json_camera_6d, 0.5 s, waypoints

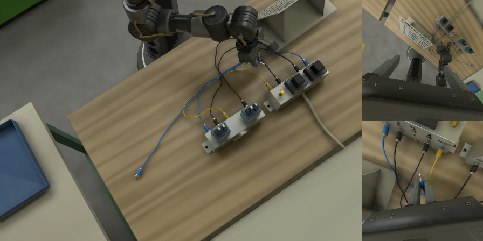R 255 -201 1112, 37 37 86, -36 90 -23, 12. L 312 -488 663, 8 25 96, -48 86 -18, 110. Base. Camera 1111, -8 -25 -96
{"right": {"position": [0.255, -0.201, 1.112], "rotation": [0.857, 0.224, -0.464, -0.361, 0.903, -0.232], "gripper": 0.012}, "left": {"position": [0.312, -0.488, 0.663], "rotation": [0.871, 0.451, -0.194, -0.484, 0.856, -0.183], "gripper": 0.110}, "base": [0.000, 0.000, 0.000]}

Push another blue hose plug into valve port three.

{"right": {"position": [0.310, -0.178, 1.117], "rotation": [0.742, 0.538, -0.400, -0.623, 0.774, -0.114], "gripper": 0.000}, "left": {"position": [0.312, -0.489, 0.663], "rotation": [0.871, 0.451, -0.194, -0.484, 0.856, -0.184], "gripper": 0.110}, "base": [0.000, 0.000, 0.000]}
